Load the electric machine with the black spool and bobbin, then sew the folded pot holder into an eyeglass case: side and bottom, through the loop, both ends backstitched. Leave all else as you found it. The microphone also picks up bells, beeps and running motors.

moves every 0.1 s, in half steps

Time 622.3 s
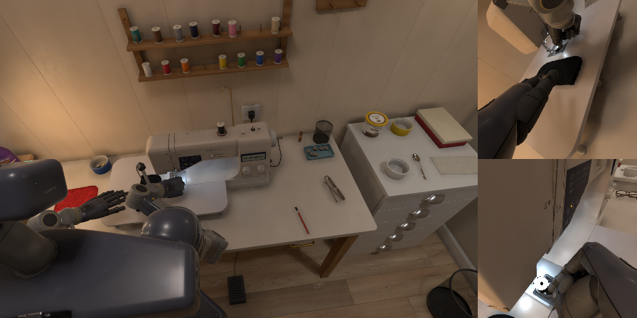C550 R423730410482581556595500532000t521544580i518545623m506544574r490540566l478538560e468716336 L368727369505599515440515422030t556396574i527356597m504347601r482355598l460377585e366719281

R498524498i500502501
R496526498i499504501
R494528497
R494530497i498507502
R492532497i498506502
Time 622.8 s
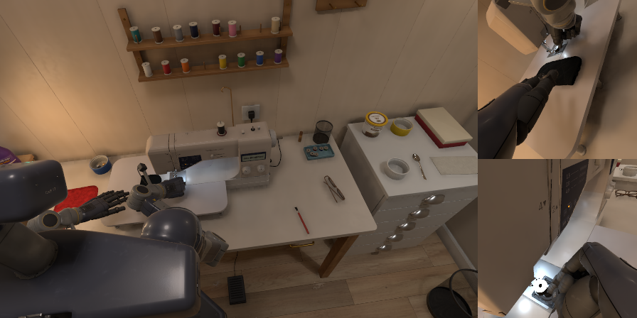C550 R424730411482580557595499531000t521544580i518542622m506544574r490540566l478538560e468717335 L368727369505599516440516422030t556396574i527356597m504347601r482355598l460377585e366719281

Ri498507503
Ri498508503
hold
Ri498509504
Ri498510504
hold
Ri498511504
hold
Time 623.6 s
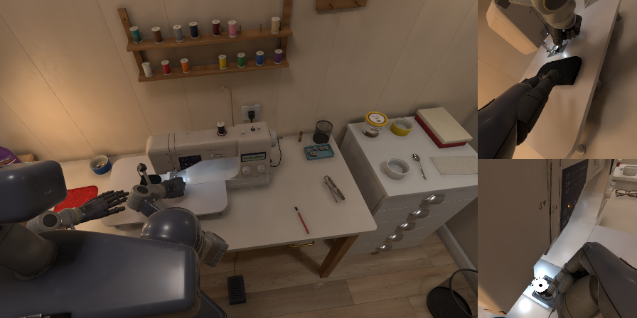C550 R424730411482580557595500531000t521544580i518542622m506544574r490540566l478538560e468717335 L368727369505599516440516422030t556396574i527356597m504347601r482355598l460377585e366719281

R492534497492498499500i497512504
R492534495
R493532493i497513504
hold
Ri497514504
R495534493i497514503
hold
